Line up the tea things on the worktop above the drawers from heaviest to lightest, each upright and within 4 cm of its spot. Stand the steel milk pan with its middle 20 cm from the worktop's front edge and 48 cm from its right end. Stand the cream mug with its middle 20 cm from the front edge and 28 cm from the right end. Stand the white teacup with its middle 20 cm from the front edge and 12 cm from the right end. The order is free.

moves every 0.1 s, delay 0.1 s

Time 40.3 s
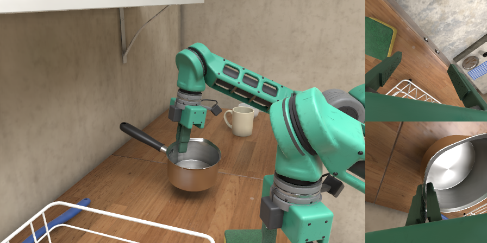C521 R497599451483598491547500412006e595566446 L537601352502600500521500402104e624574335

R522499538500503500500e517503510
R522500538499503500500e516503510 Le500500500
R522499538499503500500
R523500538500503500500
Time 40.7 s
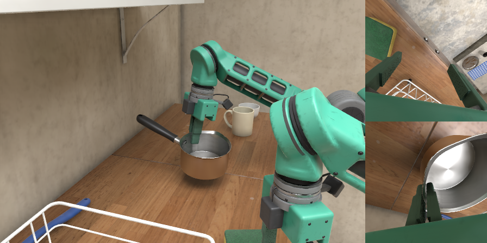C521 R506599465482598492543500410006e602568450 L537601352502600500521500402104e624573335

R523501538500503499500
R522501537500503499500
R521501537500503500500
R521501537500503500500
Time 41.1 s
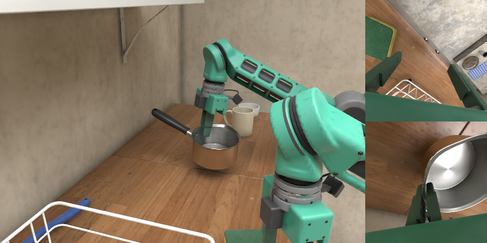C521 R516600482483598493539501408006e609569454 L537601352501600500521500402104e624573335

R522502536499504500500
R522504537
R522505536500503500500
R519505533
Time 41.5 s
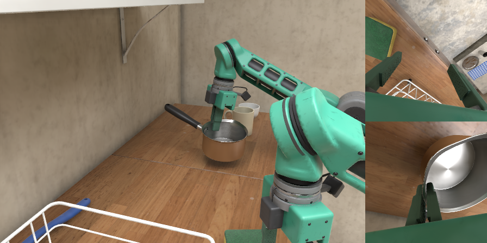C521 R524602496482598493536500407006e613570457 L537601352502600500521500402104e624573335

R516506528
R513507523
R510506518
R507505511
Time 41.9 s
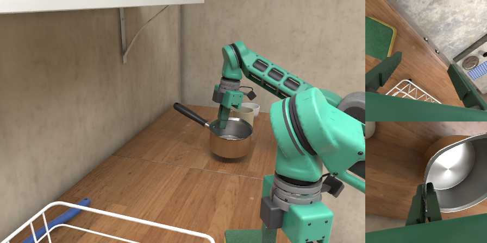C521 R529604505482598494535501406006e614571459 L537601352501600500521500402104e624574335

R504503507499500500500
hold
hold
hold
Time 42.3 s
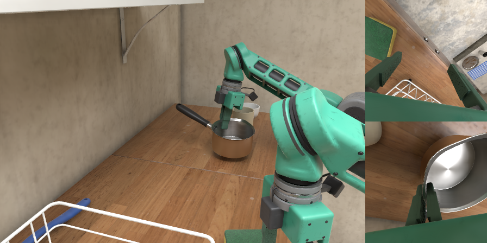C521 R531606507482598494535500406006e615571459 L537601352501600500521500402104e624573335

hold
hold
R500500500499500500500
R500501500498500500500
R500503499497500499500
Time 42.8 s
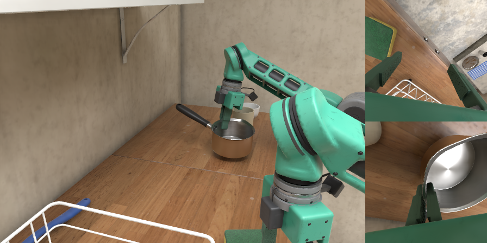C521 R531606507482598493535499406006e615571460 L537601352501600500521500402104e624573335

R500505499496500499500
R500507498495500499500
R500508498494500499500
R500509498493500498500
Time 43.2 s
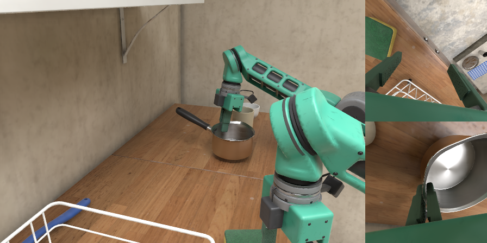C521 R531609506484598487535493406006e614571461 L537601352501600500521500402104e624574335

R501509498493500498500
R500508499
R500507499
R500505500
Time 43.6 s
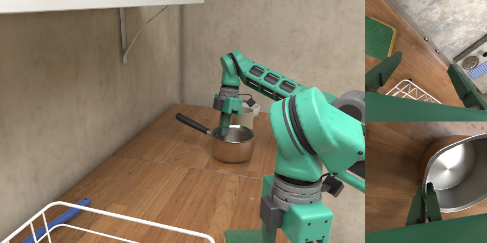C521 R531613506486597481535487407006e613571462 L537601352501600500521500402104e624574335

R500502500
R500501501
R500501501499500500500
hold
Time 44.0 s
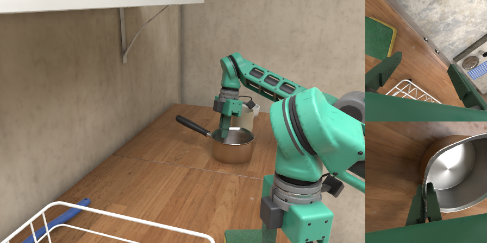C521 R531614506485597481535487407006e613571462 L537601352501600500521500402104e624573335

hold
R500500500
hold
hold
R500501500501500500540
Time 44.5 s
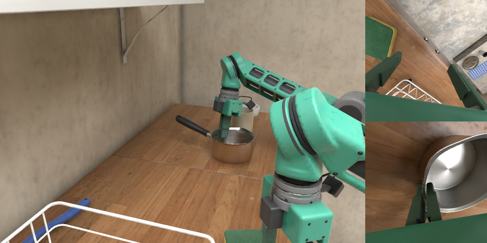C521 R531614506485597481535487407006e613571462 L537601352501600500521500402104e624573335

R500501500501500500540
R500501500500500499540
R500501500500501499540
R500500500500500500538
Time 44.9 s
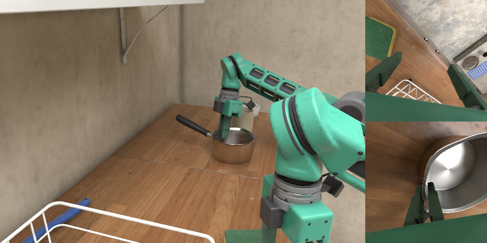C521 R531614506486597481535487407018e613571462 L537601352501600500521500402104e624574335

R500500500500500500500
hold
hold
hold
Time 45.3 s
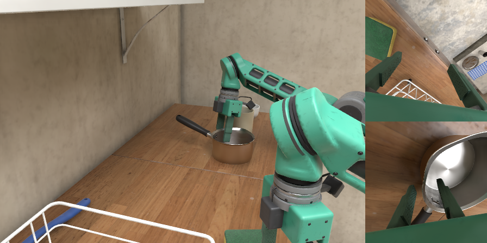C521 R531614506486597481535487407048e613571462 L537601352501600500521500402104e624573335

hold
R500499500
R500497501
R501493501
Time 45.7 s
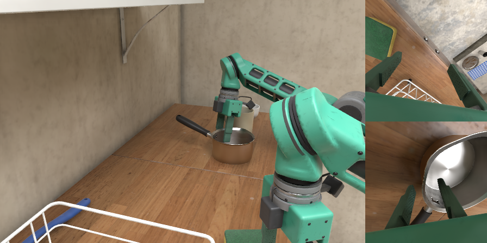C521 R531614506486597481535487407048e613571462 L537601352501600500521500402104e624573335

R502488502
R503482503
R503476505
R504471506
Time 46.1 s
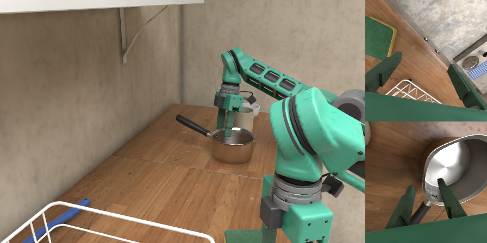C521 R532609507485597481534487407048e613570463 L537601352501600500521500402104e624573335

R504465507
R505461507501501500540
R507460507502503501540
R512463505504505502540
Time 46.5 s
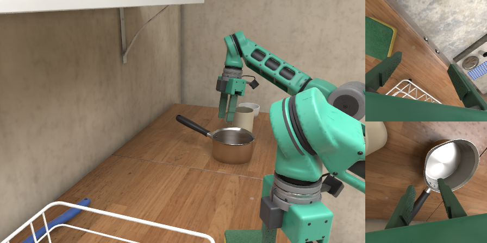C521 R534595510485597482534488407048e612565465 L537601352501600500521500402104e624573335

R520468501504506502540
R527474496504506501540
R532480492504506501540
R533485490504506501540
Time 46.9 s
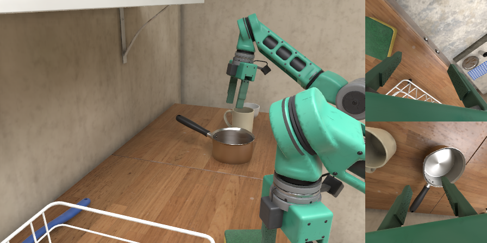C521 R542583510481598489527494404068e616562462 L537601352502600500521500402104e624573335

R531489490503506501500
R525493492502504501500
R519495493502503501500
R515497494
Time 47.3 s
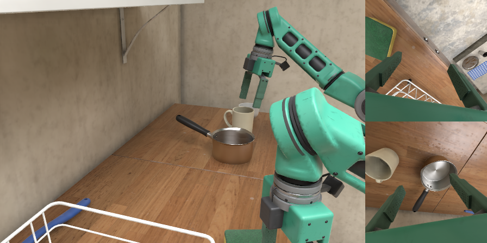C521 R553579506478597494520499402104e626563455 L537601352502600500521500402104e624573335

R510498496501502500500
R506499498
hold
hold
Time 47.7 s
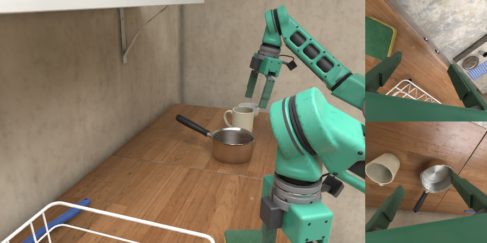C521 R556578505478597496518500402104e629564452 L537601352502600500521500402104e624573335

hold
hold
hold
R500501500
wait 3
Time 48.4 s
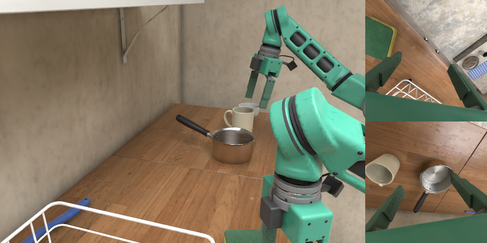C521 R557578505478597496518500402104e629564452 L537601352501600500521500402104e624573335

hold
hold
hold
hold
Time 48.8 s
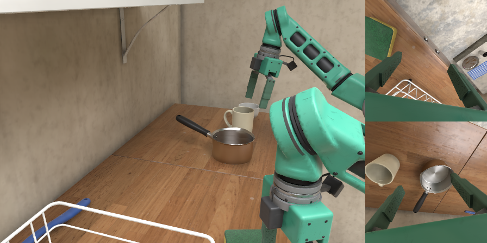C521 R556578505478597496518500402104e629564452 L537601352501600500521500402104e624573335

hold
hold
hold
hold
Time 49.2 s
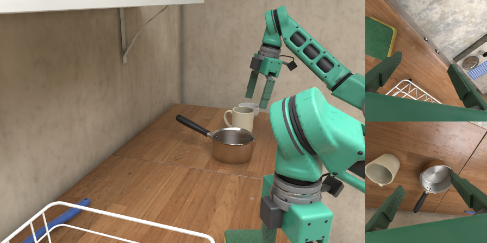C521 R556578505478597496518500402104e629564452 L537601352501600500521500402104e624573335

done
